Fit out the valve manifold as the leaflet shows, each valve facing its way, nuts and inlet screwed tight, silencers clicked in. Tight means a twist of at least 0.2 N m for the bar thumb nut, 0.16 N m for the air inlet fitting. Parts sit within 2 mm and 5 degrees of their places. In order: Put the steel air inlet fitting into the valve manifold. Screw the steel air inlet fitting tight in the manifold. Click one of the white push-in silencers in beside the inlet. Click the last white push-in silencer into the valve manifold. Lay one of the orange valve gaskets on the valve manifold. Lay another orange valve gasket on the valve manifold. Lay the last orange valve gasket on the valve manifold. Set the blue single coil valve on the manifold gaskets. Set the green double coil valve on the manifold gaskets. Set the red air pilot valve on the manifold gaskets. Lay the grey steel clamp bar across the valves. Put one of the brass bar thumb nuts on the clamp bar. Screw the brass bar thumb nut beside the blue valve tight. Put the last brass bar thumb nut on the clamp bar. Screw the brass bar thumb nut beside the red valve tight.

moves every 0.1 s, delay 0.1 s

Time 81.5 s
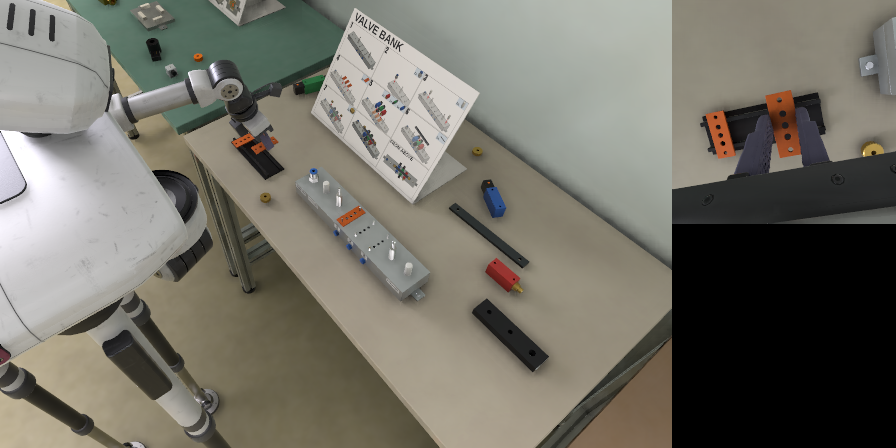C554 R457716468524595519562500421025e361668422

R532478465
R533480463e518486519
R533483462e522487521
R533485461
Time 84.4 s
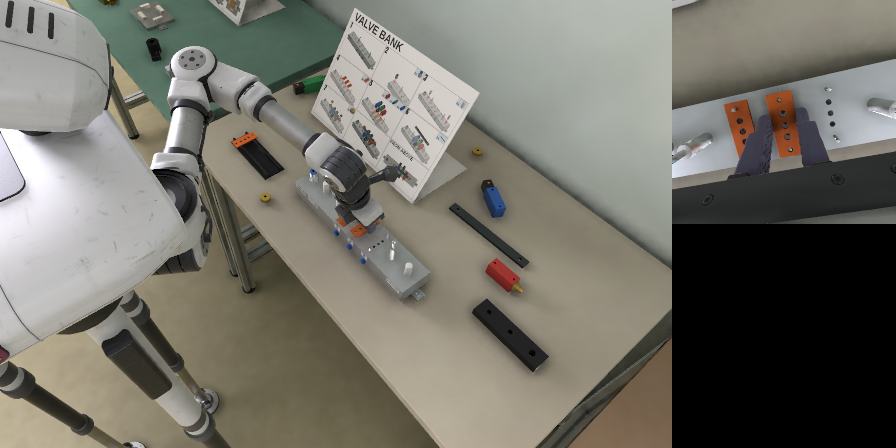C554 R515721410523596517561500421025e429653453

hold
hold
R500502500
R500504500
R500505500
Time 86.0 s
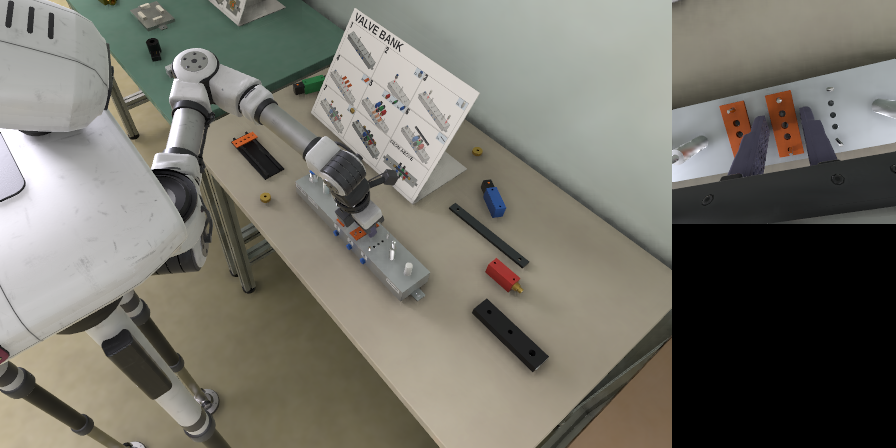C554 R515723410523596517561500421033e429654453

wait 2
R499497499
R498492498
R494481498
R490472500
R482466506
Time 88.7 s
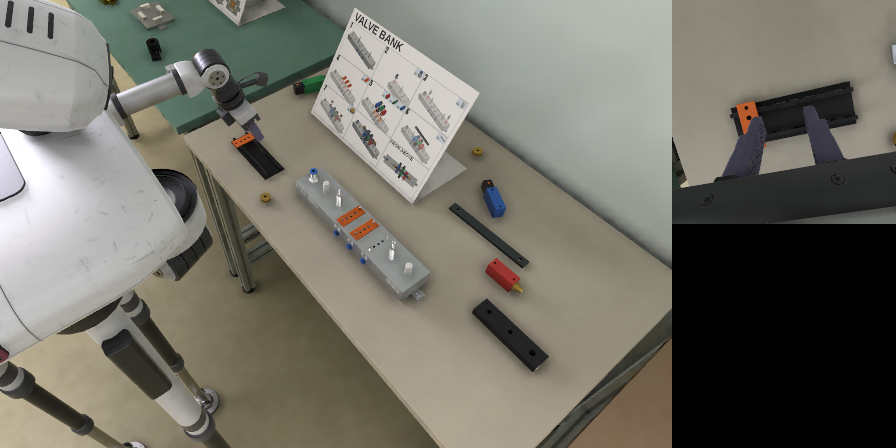C554 R443718481525595518560499420040e356670415

R482509509
R492507504
R498504502
hold
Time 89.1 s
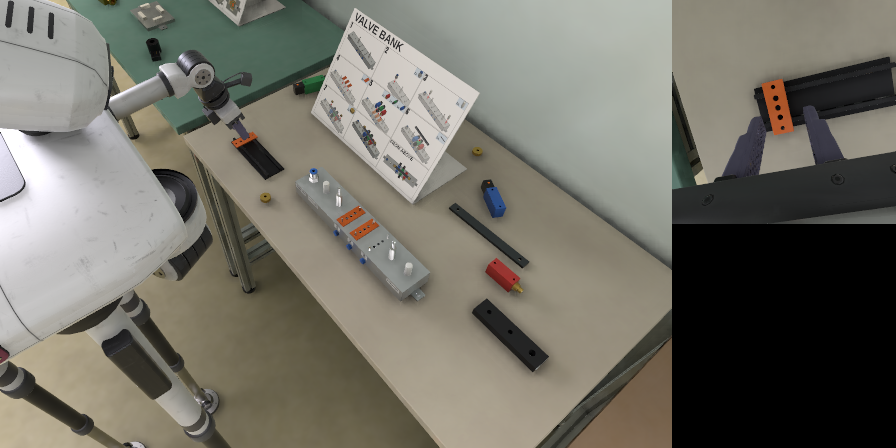C554 R436722485525595518560500420040e355672413

hold
hold
R502506504e502509502
R502513508500499499500e504512504
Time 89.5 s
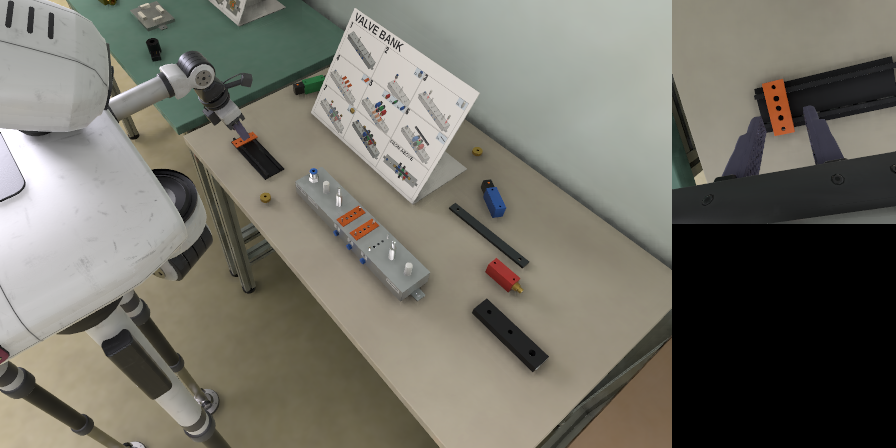C554 R437722485525595519560500420040e355673414

R503516508
R502515506
R503512504
R502510503
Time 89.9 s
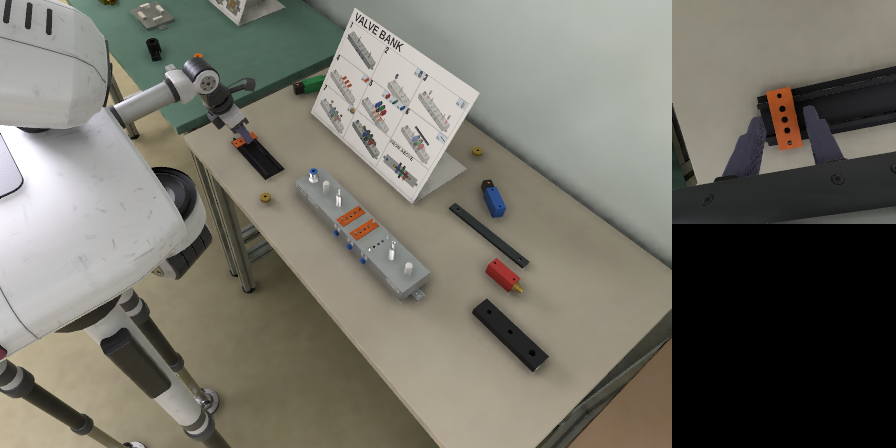C554 R438729488525595519561499421040e357677415

R502506501
hold
R500500500
R500500501500500500460
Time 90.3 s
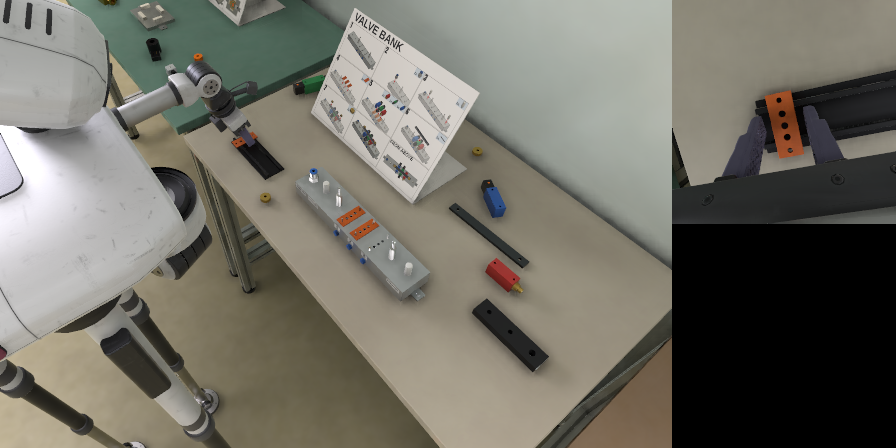C554 R438730489525595519561499421040e357677416

hold
R500500500
hold
hold
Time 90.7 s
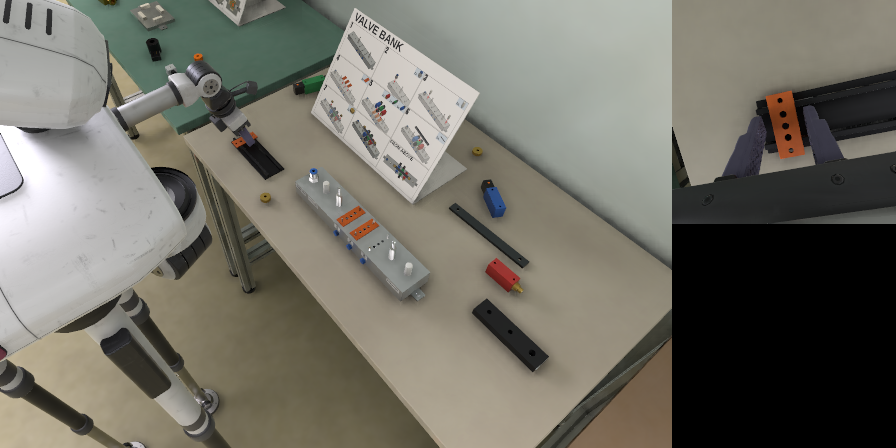C554 R438730489525595519561499421028e357677416

hold
hold
hold
R500495500
R501490499
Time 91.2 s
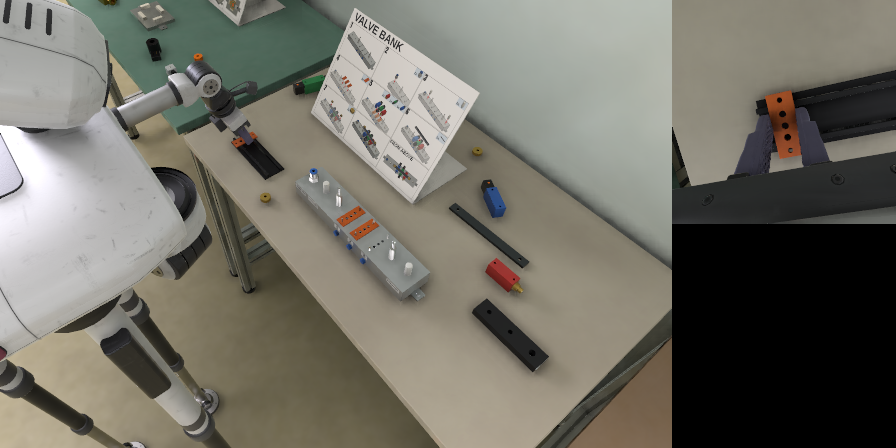C554 R438730489525595519561499421025e357677416

R506484494
R512480487
R516480483
R517484482
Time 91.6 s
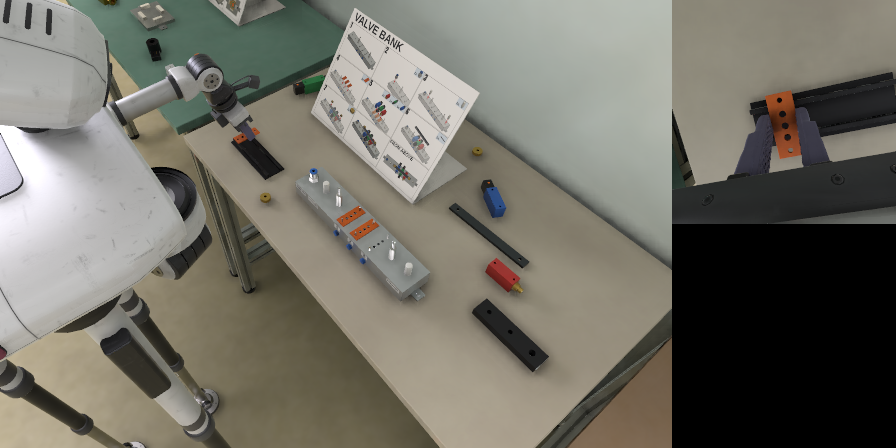C554 R443721483525595519561500421025e357673417

R511491488500500500500
hold
R500500500
hold
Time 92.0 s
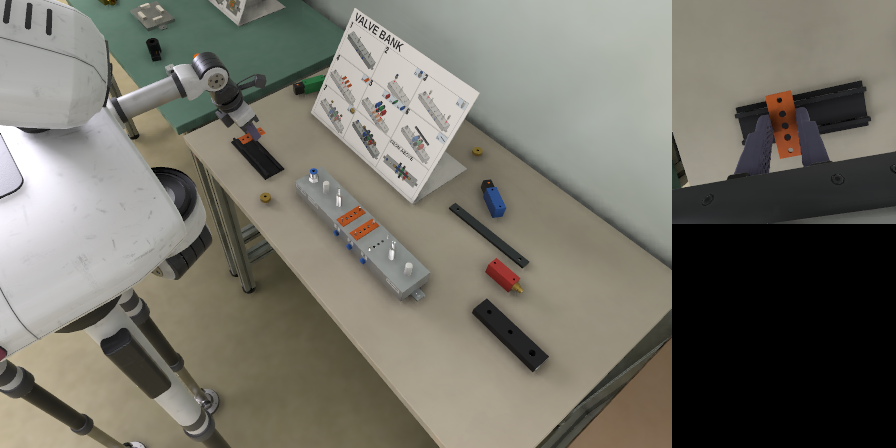C554 R445720481525595519561500421025e357671417

R502499498
R509494491
R517489481
R526485471
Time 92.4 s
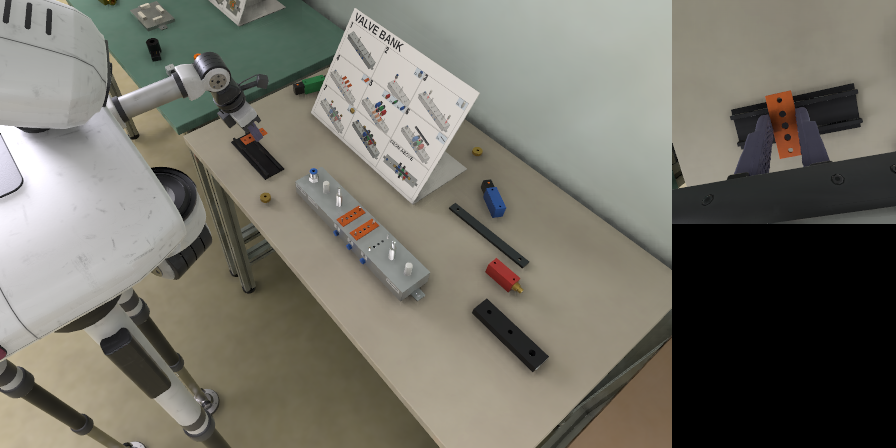C554 R449717477525595519561500421025e358670418

R533482465
R537482462
R537484460
R537486460
